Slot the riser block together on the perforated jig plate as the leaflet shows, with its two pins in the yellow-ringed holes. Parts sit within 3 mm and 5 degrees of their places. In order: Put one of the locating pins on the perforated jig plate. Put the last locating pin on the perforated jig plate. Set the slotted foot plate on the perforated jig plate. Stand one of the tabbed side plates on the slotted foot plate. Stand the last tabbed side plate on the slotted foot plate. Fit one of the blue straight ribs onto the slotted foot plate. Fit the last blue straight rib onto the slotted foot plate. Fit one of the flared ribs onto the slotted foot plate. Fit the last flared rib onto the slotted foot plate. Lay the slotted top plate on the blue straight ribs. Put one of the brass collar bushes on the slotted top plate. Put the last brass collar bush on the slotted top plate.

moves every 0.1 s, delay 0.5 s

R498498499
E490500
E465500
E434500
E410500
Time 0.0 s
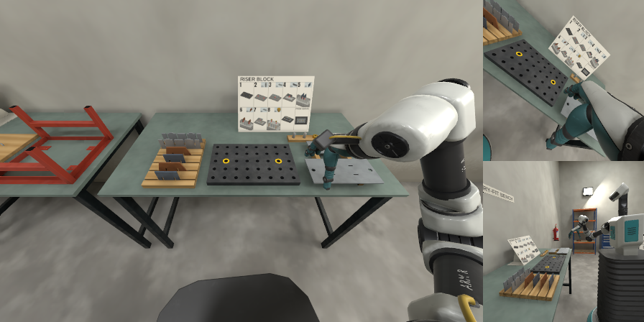C546 R555582323500600500491500600096t515488623i521606624m504606625r487607622l472604602e610587276 E495542

E405500
E423500
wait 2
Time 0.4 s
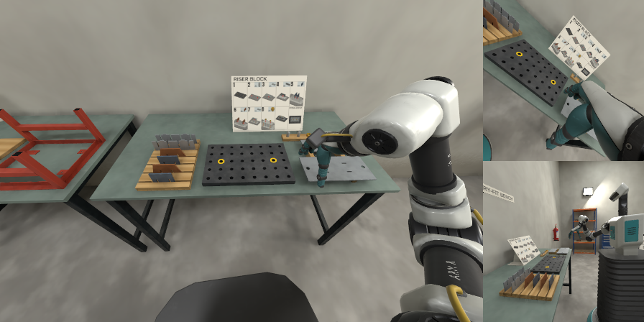C546 R549582327500600500485500599096t515488623i521606624m504606625r487607622l472604602e607587283 E491542

hold
hold
hold
hold
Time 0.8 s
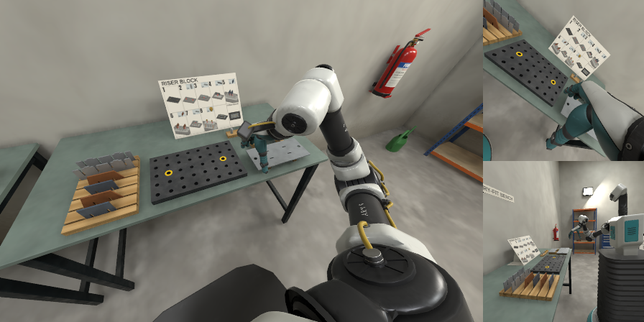C546 R511582336500600500451500587096t515488623i521606624m504606625r487607622l472604602e581587316 E471542

hold
Rm500499500
Ri498500500m500488501r500494501l500499500
Ri496500500m500457488r500467498l502482507
Ri495500500m502443464r502439474l505451500
Rm502459455r502447453l507439474
Ri498500500m502483467r504473453l505458452
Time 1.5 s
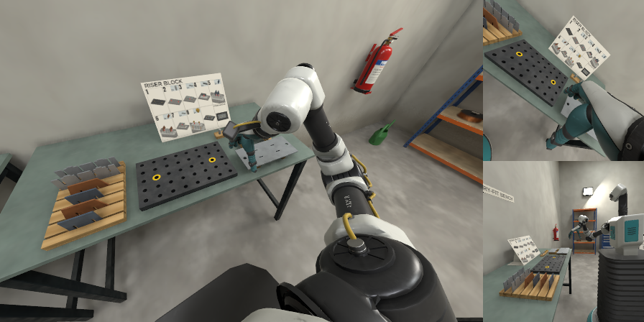C545 R506582337500600500447500585096t515488623i521606624m504606625r487607622l472604602e577587319 E468542

Rl503486463
Rm500498493r500499492l500500482
Rr500500498l500501496
R499498500t500510501i500490501r500500496l501501497
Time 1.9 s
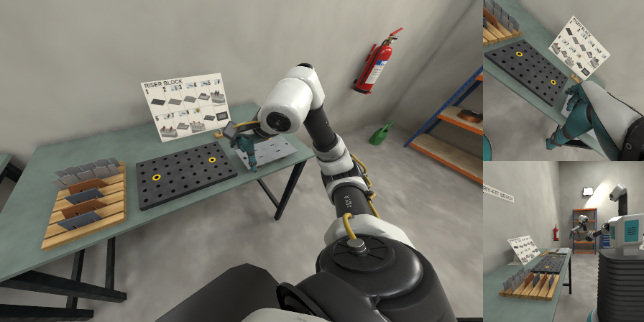C545 R506582337500600500447500585076t515488623i517605624m505552600r487553607l474565607e577587319 E468542

R499498501t500512501i500489501
R499498501t500514501i500486501
Rt500512500i500487500
Rt500513500i500487500
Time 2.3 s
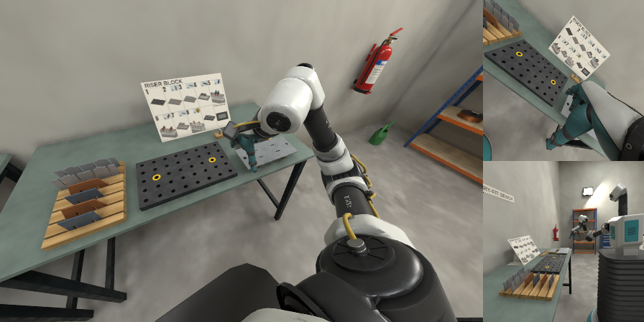C545 R506582337500600500447500585072t515488623i515605624m506544576r490540570l478538562e577587319 E468542

Rt500512500i500488500
Rt500511500i500489500
Rt500509500i500495500
Rt500502500i500496500
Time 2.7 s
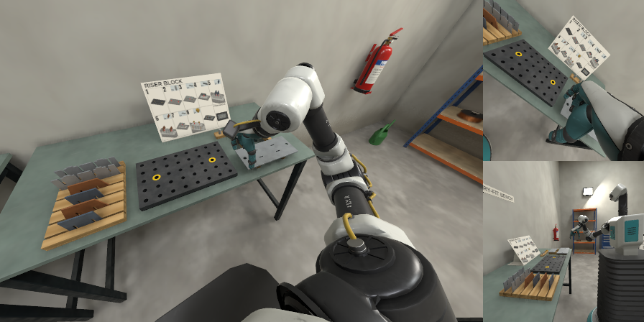C545 R506582337500600500447500585050t515502624i515591625m506543574r490540566l479539560e577587319 E468542

Rt500502500
R498497498t500503499i500495499
R498497497t501515497i501485497m500500497r500500498l500500498
Rt500506499i500494499m500500499r500500499l500500499
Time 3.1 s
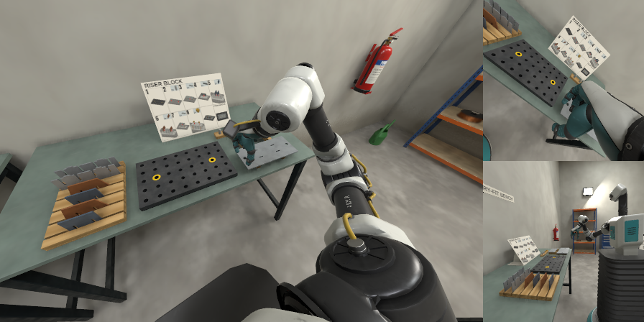C545 R506582337500600500447500585027t515517625i515575625m506543574r490540566l479539560e577587320 E468542

Rt499497501i499505501m500500501r500500501l500500501
R499498499t499492502r500500501
Rl500500501
R499495499
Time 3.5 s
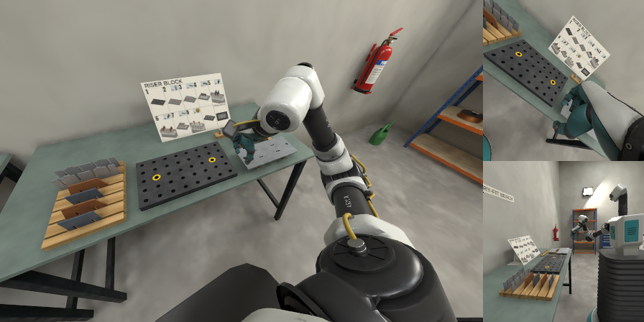C545 R506582337500600500447500585021t515521624i516571625m506543574r490540566l479539559e577587320 E468542

R499488498e503489498
R499479498501500500500e503481496
R499471498e502475496
R499471497e499476497
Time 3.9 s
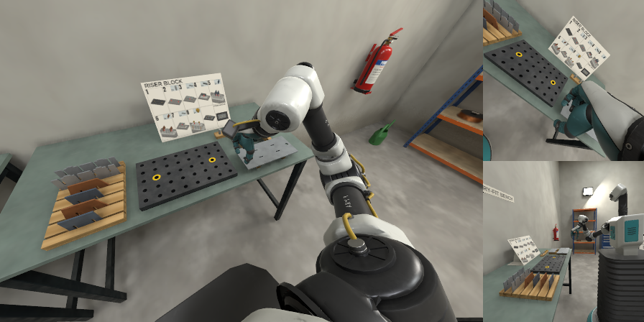C545 R506582337500600500447500585021t515522624i515572625m506543574r490540566l479539560e576587320 E468542

R499473498e500477497
R499476499e502478496
R499480500e504479495
R498483500e506481494
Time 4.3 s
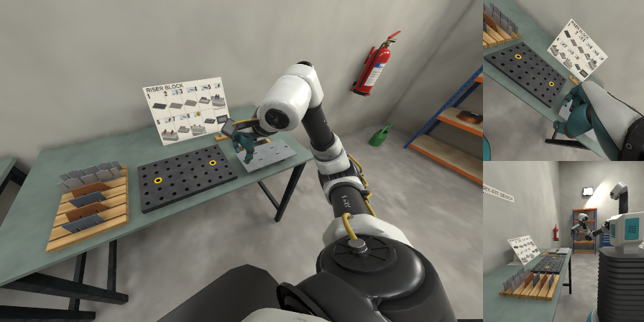C545 R505581338500600501447499585022t515521625i515572625m506543574r490540566l479539560e574589321 E468542

Re508485493
hold
hold
hold
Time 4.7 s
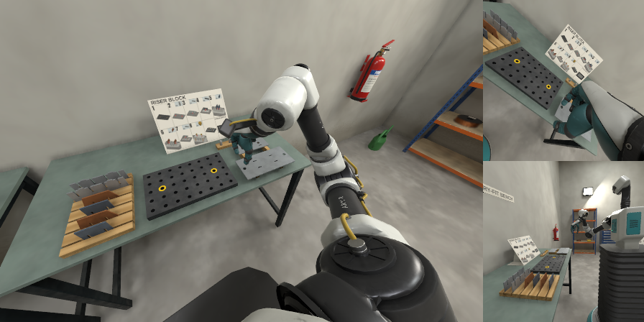C544 R504581341500600501447499585022t515521625i515572625m506543574r490540566l479539560e571590323 E468542

hold
R499497499499500500500
B500500502
R499497498500500500500 B499499509
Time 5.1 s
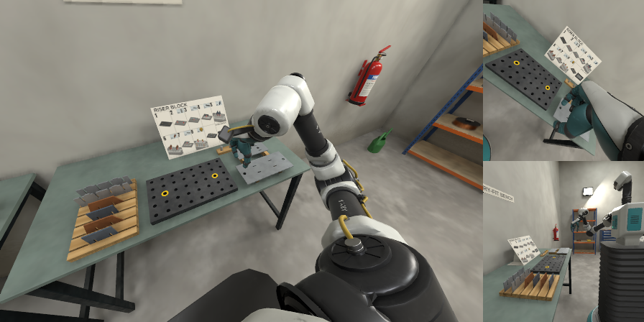C543 R503584342500600501447499585022t515521625i515572625m506543574r490540566l479539560e571591323 E468542

B499497521
R499498499 B498494535
B497492549
B496490561
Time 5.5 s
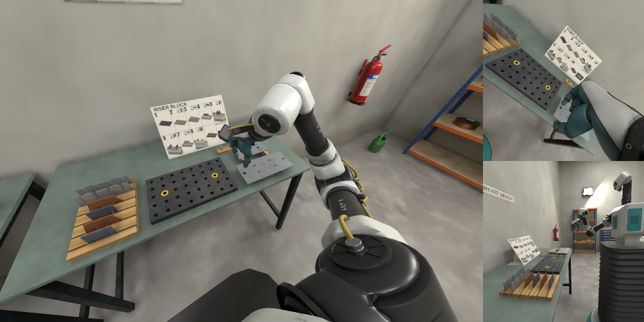C543 R503584342500600500447500585022t515521625i515572625m506543574r490540566l479539560e571591323 E468542

B496489569
B496488575
B496488579
B495488581
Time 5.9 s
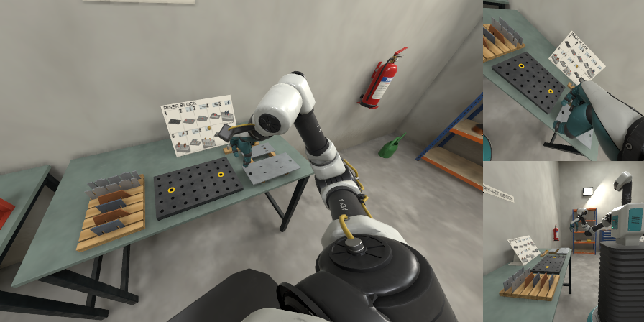C543 R503583342500600500447500585022t515520625i515572625m506543574r490540566l479539560e573590322 E468542

B495488579
B496488575
B497489567
B497491558
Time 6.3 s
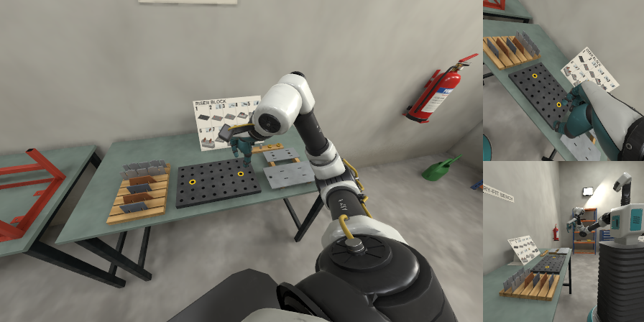C543 R503584342500600500447500585022t515520625i515572625m506543574r490540566l479539560e573591321 E468542

B497493546
B498495533
B498497519
hold
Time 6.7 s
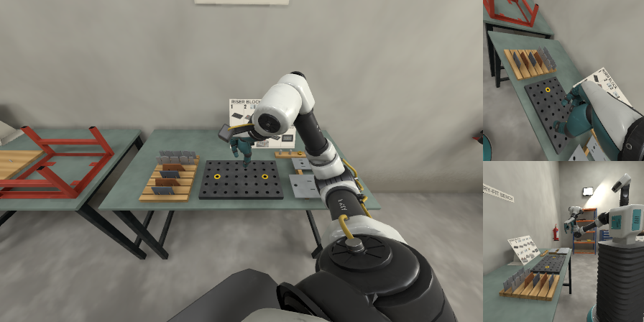C543 R503583342500600500447500585022t515520625i515572625m506543574r490540566l479539560e573591321 E468542

hold
hold
hold
hold
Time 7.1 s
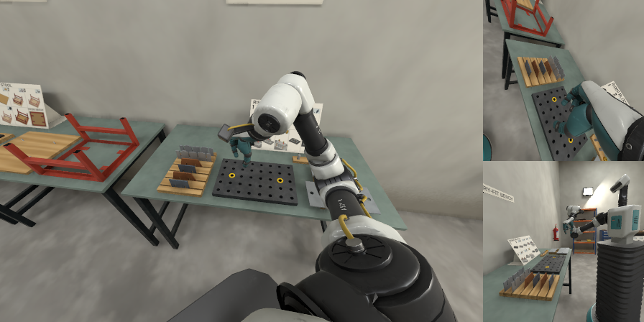C543 R503584342500600500447500585022t515520625i515572625m506543574r490540566l479539560e571591322 E468542

hold
R498498498499500501500
R496499498498501502500
R494499497497502504500
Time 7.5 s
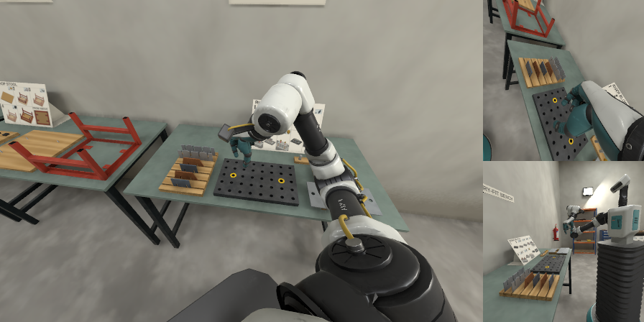C543 R503583342500600500447500585022t515520625i515572625m506543574r490540566l479539560e571591323 E468542

R493499497496503505500
R492499497495503506500
R490500496494503508500
R488500496492504509500
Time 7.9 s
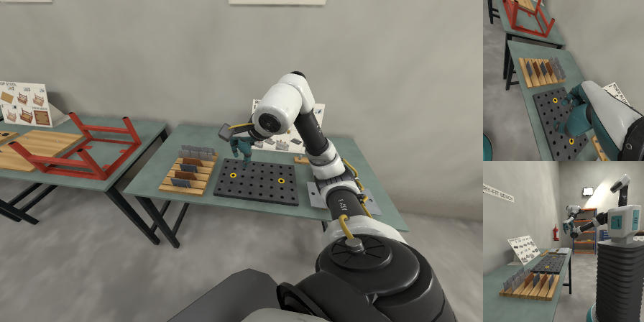C543 R502583342499600499447500585022t515520625i515572625m506543574r490540566l479539560e571591323 E468542

R487499496490506510500
R486498495489506511500
R485498494487507513500
R484497494485508514500
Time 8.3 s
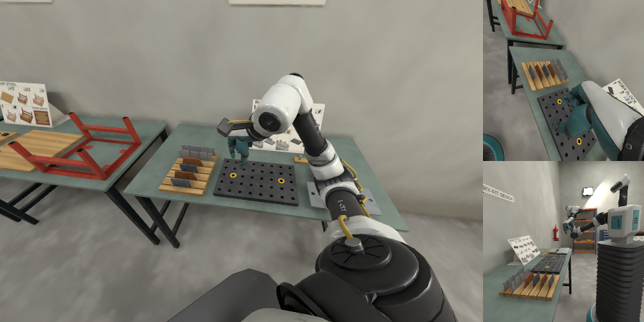C543 R500584341491599493450502587022t515520625i515572625m506543574r490540566l479539560e571591322 E468542

R483496495484509514500
R483494495482510515500
R483493495480511516500
R483492496478512516500
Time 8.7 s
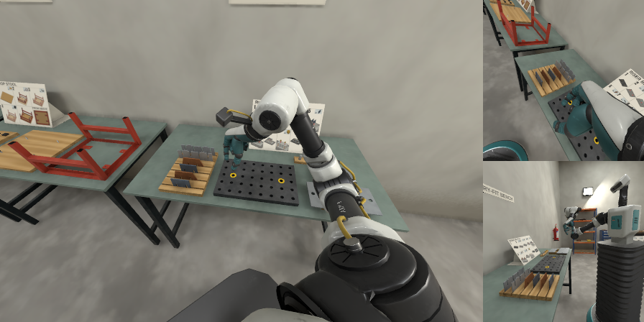C543 R494584339476595481456507590022t515520625i515572625m506543574r490540566l479539560e571593322 E468542

R483490497475512517500
R483489499473513517500
R485488502471515517500
R486486504469515517500
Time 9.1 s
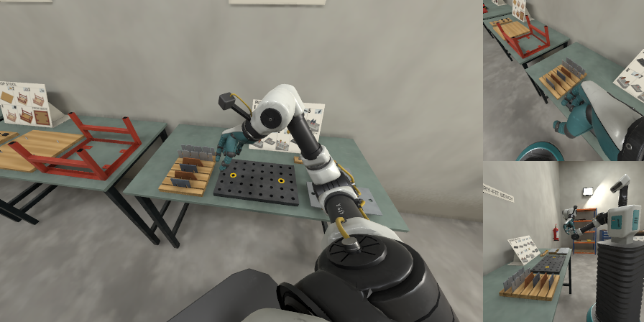C543 R487582337454581464465521591022t515520625i515572625m506543574r490540566l479539560e570595320 E468542

R488485507466516517500
R489484510464516517500
R491485514461516517500
R494486518459516517500
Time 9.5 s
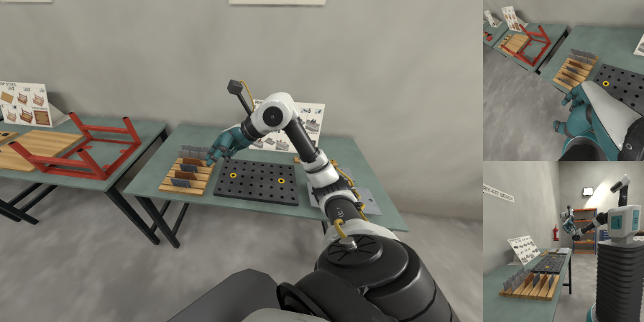C543 R479578336431552450473546585022t515520625i515572625m506543574r490540566l479539560e571598318 E468542

R497488522457517516500
R500489525456516515500
R502492529454516516500
R505495533452516516500
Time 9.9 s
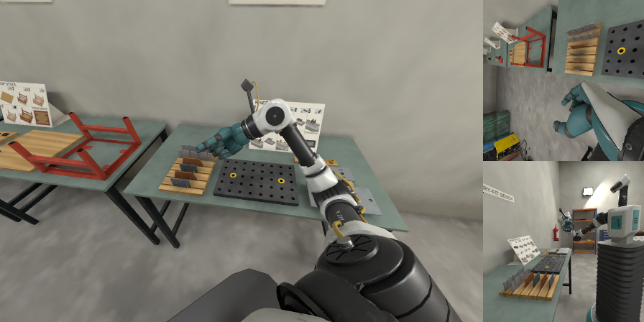C543 R474570340412509453476576561022t515520625i515572625m506543574r490540566l479539560e571600316 E468542

R508500536451515516500
R512504539449514517500
R515509540448514518500
R518514540448513518500
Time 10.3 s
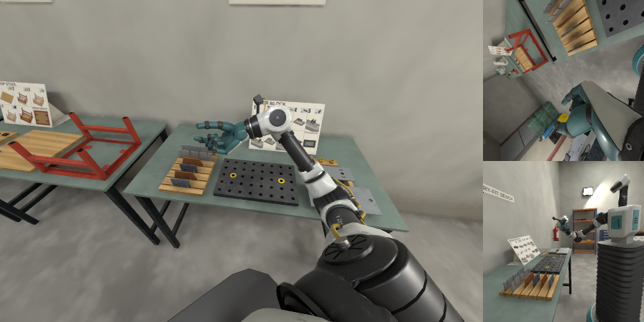C543 R473564350407468482465593514022t515520625i515572625m506543574r490540566l479539560e572604313 E468542

R521520541448513519500
R523525540448513520500
R525530539448513521500
R527534537448512523500
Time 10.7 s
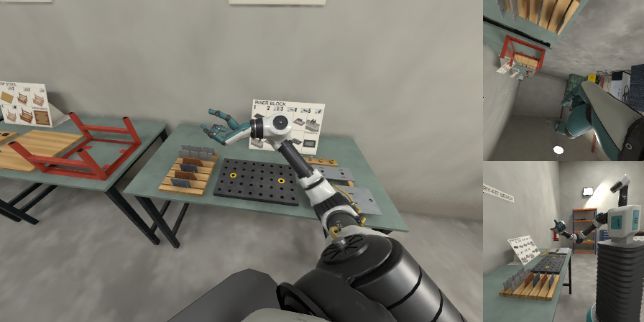C543 R478565368418452530443573463022t515520625i515573625m506543574r490540566l479539560e572607310 E468542

R529539535449512524500
R534539534452514523500
R540537536456518522500
R546533535460521521500
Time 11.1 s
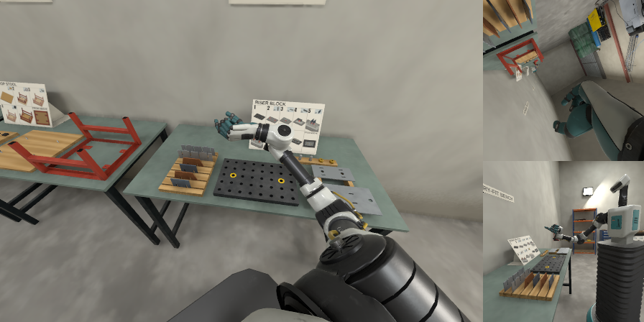C543 R487574386438472573422517440022t515520625i515573625m506543574r490540566l479539560e574610305 E468542

R550528534463523523500
R552522532465525526500
R552517529468526528500
R553517526471527529500
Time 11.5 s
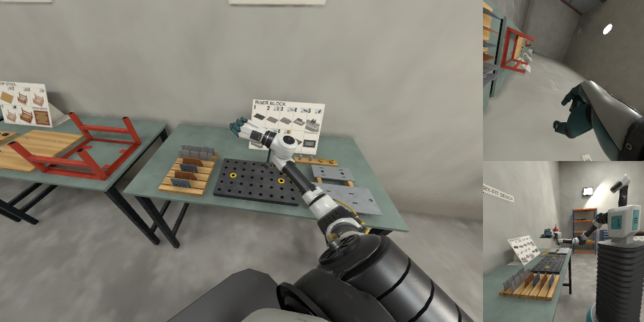C543 R501592402455514588418455465022t515520625i515573625m506543574r490540566l479539560e575613301 E468542

R553517522474527529500
R553518518476527529500
R551518514479527529500
R550519510481527528500
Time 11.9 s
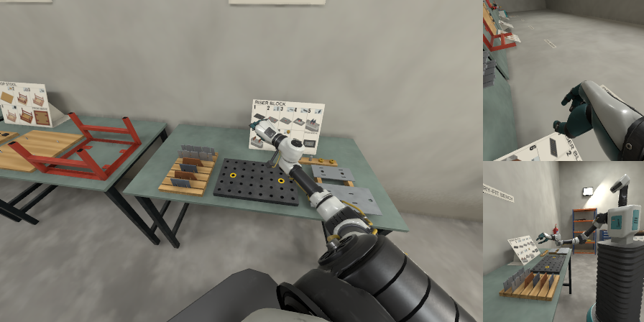C543 R522605416472548583437425522022t515520625i515573625m506543574r490540566l479539560e579611300 E468542

R549518506484527526500
R549518502486527524500
R547517499488527523500
R544516496489526521500
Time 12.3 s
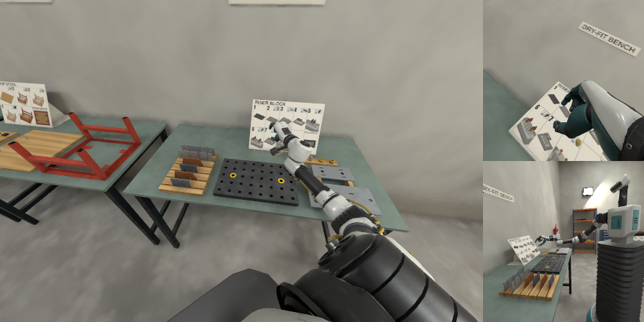C543 R544615424476567571486426565022t515520625i515573625m506543574r490540566l479539560e583609299 E468542

R540516494490525520500
R537515492492524518500
R535513491493523516500
R532512490494521513500
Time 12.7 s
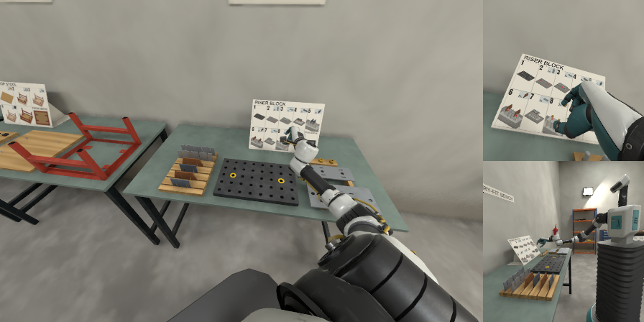C543 R564623427475573564537446576022t515520625i515573625m506543574r490540566l479539560e585607299 E468542

R529511489495520512500
R525510489496519510500
R522508489497517509500
R519507490497514507500
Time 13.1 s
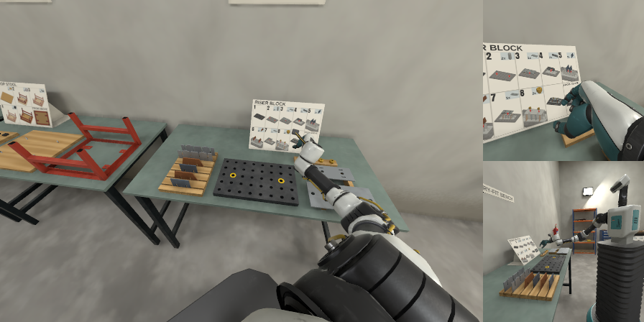C543 R580631424476574563573471562022t515520625i515573625m506543574r490540566l479539560e588604299 E468542

R516506491498512506500
R513504492498510505500
R510503493498508504500
R507501494499506503500
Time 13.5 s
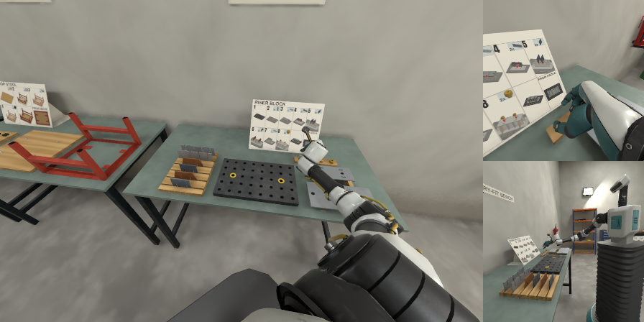C543 R592636421481575563591489541022t515520625i515573625m506543574r490540566l479539560e589603299 E468542

R504500496500504502500
hold
hold
hold
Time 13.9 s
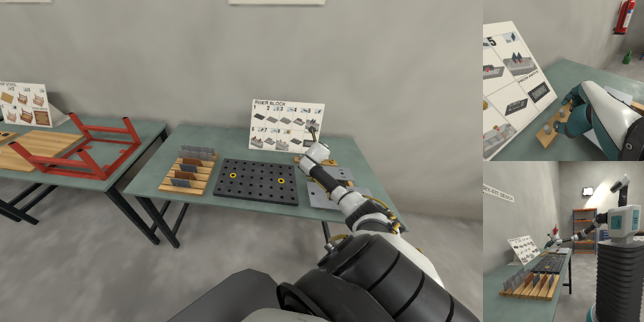C543 R599639418485575564597498526022t515520625i515573625m506543574r490540566l479539560e590602299 E468542

hold
hold
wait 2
R503506507
R508514513
